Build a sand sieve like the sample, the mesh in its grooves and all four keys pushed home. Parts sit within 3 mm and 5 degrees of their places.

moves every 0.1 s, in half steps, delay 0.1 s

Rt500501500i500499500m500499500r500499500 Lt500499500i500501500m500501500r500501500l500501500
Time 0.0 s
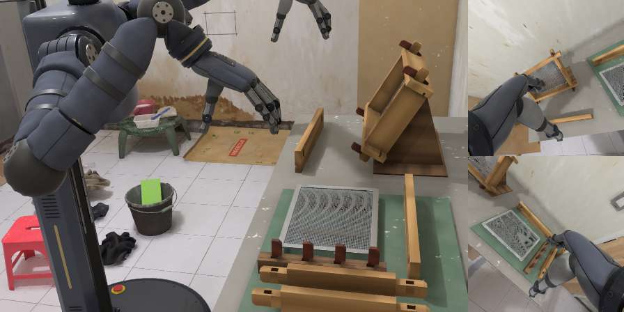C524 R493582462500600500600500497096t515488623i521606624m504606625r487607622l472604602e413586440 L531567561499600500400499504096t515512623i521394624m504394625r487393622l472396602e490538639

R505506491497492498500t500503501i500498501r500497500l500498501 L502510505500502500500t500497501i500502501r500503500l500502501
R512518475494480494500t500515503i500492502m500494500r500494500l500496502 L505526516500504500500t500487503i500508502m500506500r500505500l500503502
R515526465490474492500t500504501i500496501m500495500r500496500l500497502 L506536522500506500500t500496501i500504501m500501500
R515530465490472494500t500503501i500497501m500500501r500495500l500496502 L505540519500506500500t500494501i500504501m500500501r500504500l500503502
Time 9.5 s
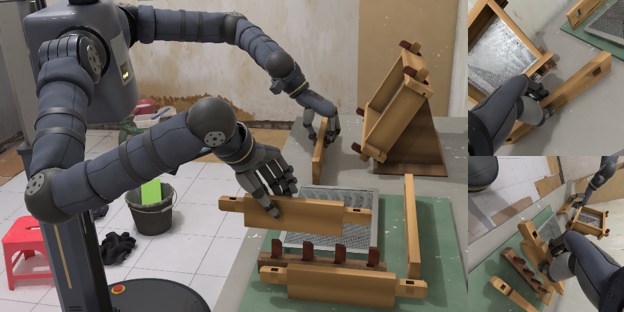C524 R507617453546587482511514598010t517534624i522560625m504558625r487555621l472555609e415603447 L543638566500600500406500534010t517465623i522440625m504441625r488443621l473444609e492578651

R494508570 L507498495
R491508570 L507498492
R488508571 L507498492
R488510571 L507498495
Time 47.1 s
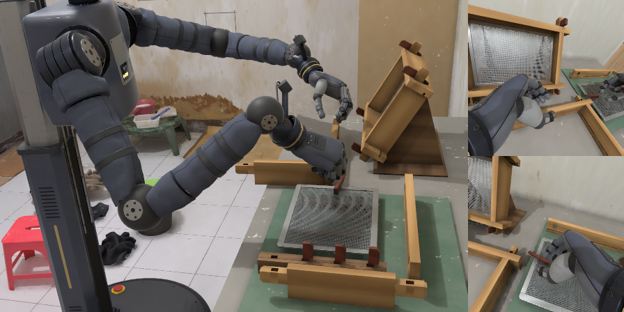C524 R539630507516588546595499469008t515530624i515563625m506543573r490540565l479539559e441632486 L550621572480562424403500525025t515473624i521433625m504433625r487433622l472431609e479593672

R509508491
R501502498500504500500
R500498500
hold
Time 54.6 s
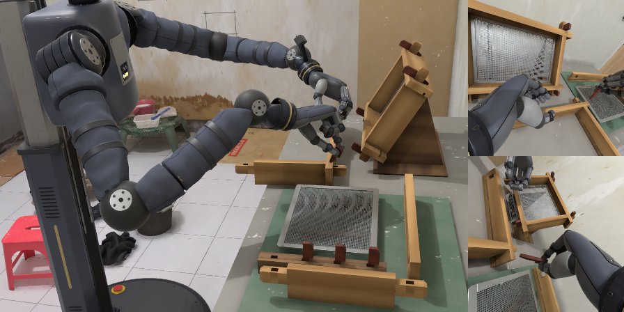C524 R544619515559580489567460563000t515537625i516555626m507545564r490541558l479541553e438621468 L550620573479557421403500525024t515472624i521433625m504433625r487433622l472431609e478595673

R500498512481482489500
R501498514481484489500
R501500519480484491500
R501500519480482491500
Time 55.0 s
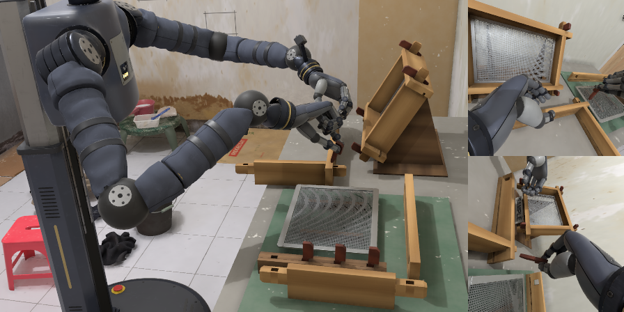C524 R545618518566573485555465576000t515537625i516555626m507545564r490541558l479541553e438618465 L550620573479557421403500525024t515472624i521433625m504433625r487433622l472431609e478595673

R501500519481482489500
R503500520481484489500
R505502521479484488500
R505502521479482488500
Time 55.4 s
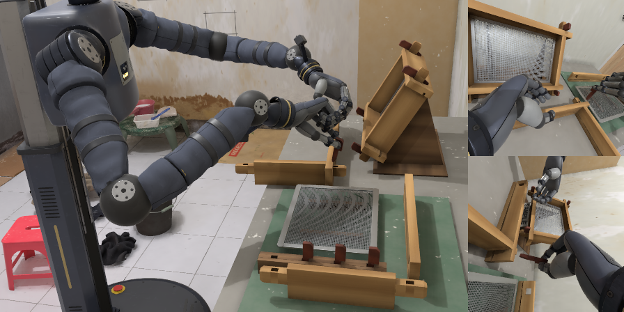C524 R545618522574565484542474587000t515537625i516555626m507545564r490541558l479541553e440616464 L550620573479557421403500525024t515472624i521433625m504433625r487433622l472431609e478595673

R505502521481482489500
R505500519481482489500
R505500519481482489500
R505502519483484490500
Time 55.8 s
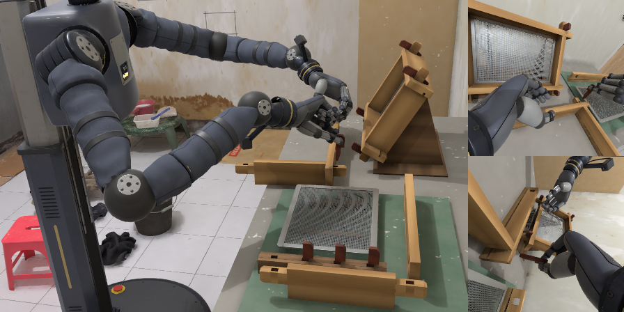C524 R547618527581556485528485595000t515537625i516555626m507545564r490541558l479541553e442613463 L550620573479557421403500525024t515472624i521433625m504433625r487433622l472431609e478595673

R502502513490490494500
R500500504
Rt502509497r500501499
R500500500500500500500
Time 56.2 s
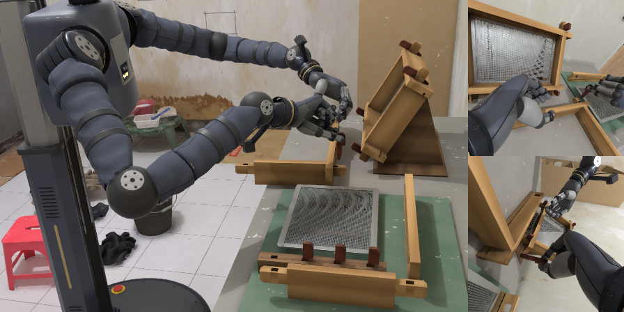C524 R547618529584552486522490597000t515537625i516555626m507545564r490542558l479541553e444611462 L550620573479557421403500525024t515472624i521433625m504433625r487433622l472431609e478595673

hold
R495502502498500499500
R489504503
R489506503497500498500
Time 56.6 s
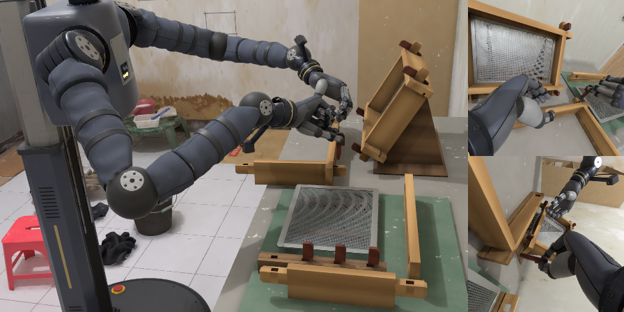C524 R547618529584552486522491597000t516537625i516555626m507545564r490542557l479541553e444611462 L550621573479557421403500525024t515472624i521433625m504433625r487433622l472431609e478595673

R489506503
R492510502498500499500
R497512501
R499512502
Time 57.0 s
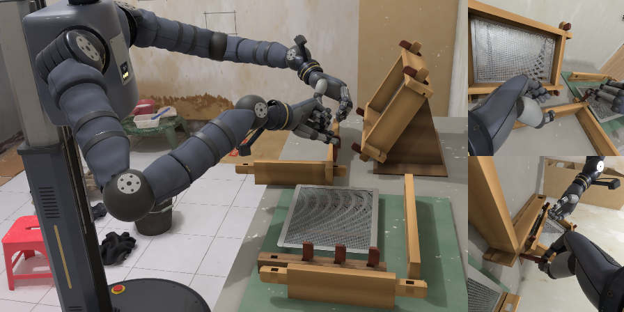C524 R545620529585550485522492597000t516537625i516555626m507545564r490542557l479541553e442612462 L550620573479557421403500525024t515472624i521433625m504433625r487433622l472431609e478595673

R499512502
R500508500
hold
hold
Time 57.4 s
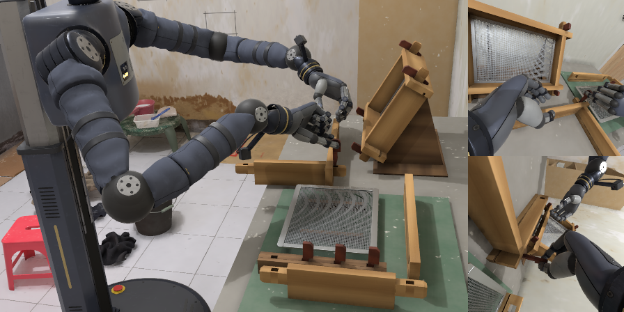C524 R545622530585550485522492597000t516537625i516555626m507545564r490542557l479541553e442613463 L550620573479557421403500525024t515472624i521433625m504433625r487433622l472431609e478595673

R502502501
R502506501
R502508501
R500508500
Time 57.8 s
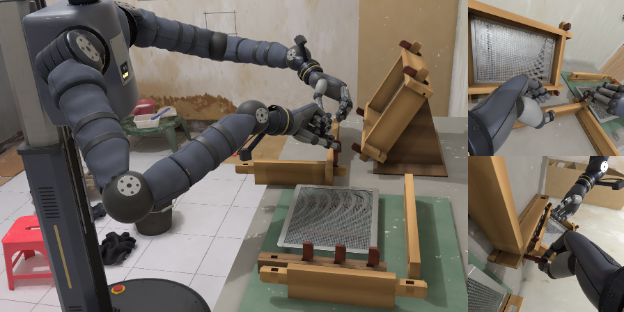C524 R545623530585550485522492597000t515537625i516555626m507545564r490542557l479541553e442614463 L550620573479557421403500525024t515472624i521433625m504433625r487433622l472431609e478595673

R500510500
R500510500
R500508500
hold
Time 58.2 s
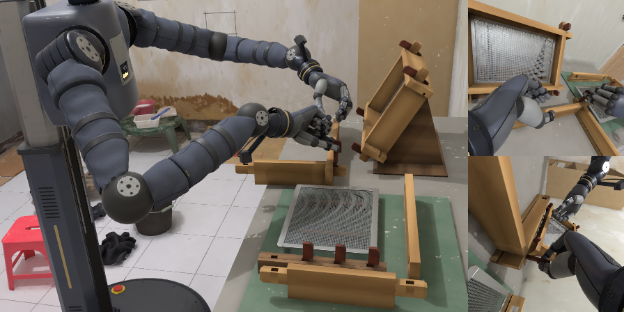C524 R545624530585550485522492597000t515537625i516555626m507545564r490542557l479541553e441614463 L550620573479557421403500525024t515472624i521433625m504433625r487433622l472431609e478595673

hold
hold
R501498498
R499496497
R499496497498500499500
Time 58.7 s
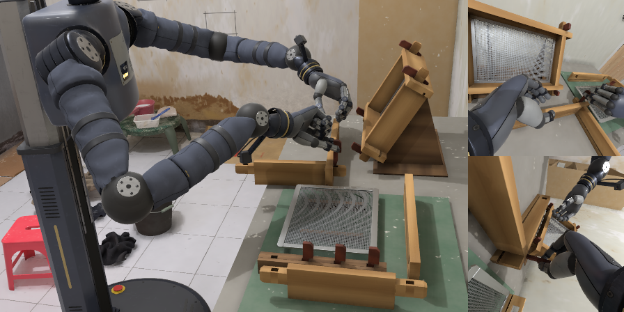C524 R545624529585551485522492597000t516538625i516555626m507545564r490542557l479541553e441614463 L550620573479557421403500525024t515472624i521433625m504433625r487433622l472431609e478595673

R498498499
R499500502497500501500
R499502502
R498502499
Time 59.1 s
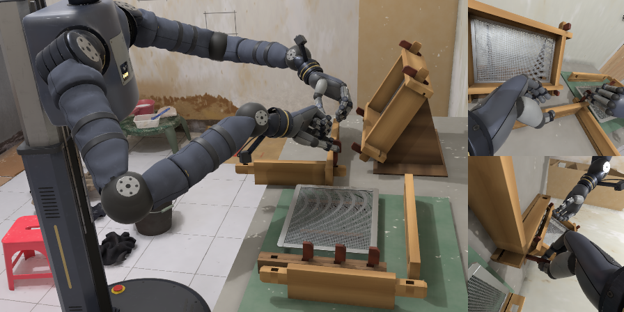C524 R545624529585550484522494597000t516537625i516555626m507545564r490542557l479541553e441614463 L550620573479557421403500525024t515472624i521433625m504433625r487433622l472431609e478595673

R498506499
R498506499
R500508500
R500510500
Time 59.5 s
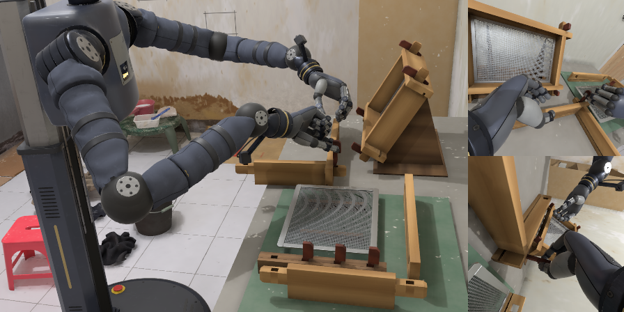C524 R545624529585550484522494597000t515538625i516556626m507545564r490542557l479541553e441614463 L550620573479557421403500525024t515472624i521433625m504433625r487433622l472431609e478595673

R500510500
hold
R500502500
hold
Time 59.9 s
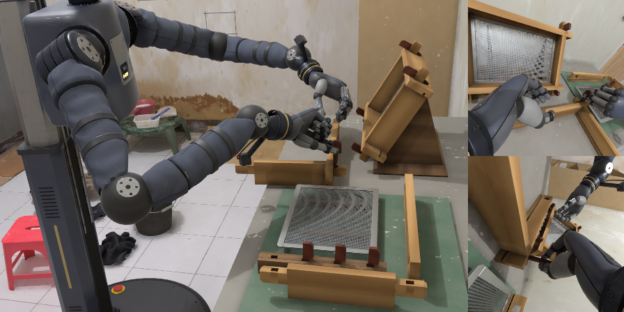C524 R545626529585550484522494597000t515538625i516556626m507545564r490542557l479541553e441614463 L550621573479557421403500525024t515472624i521433625m504433625r487433622l472431609e478595673

hold
R500500500
R500498500
R500496500
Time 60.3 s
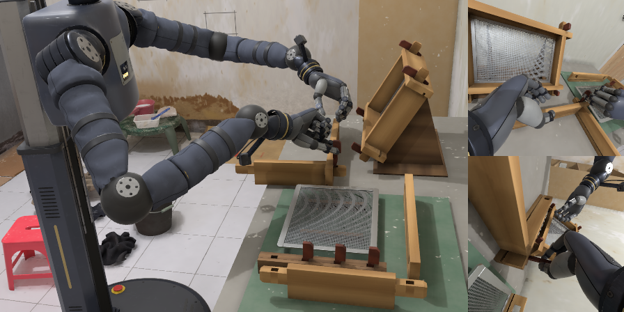C524 R545626529585550484522494597000t515537625i516555626m507545564r490542557l479541553e441614463 L550620573479557421403500525024t515472624i521433625m504433625r487433622l472431609e478595673

R500496500
R500496500
hold
hold
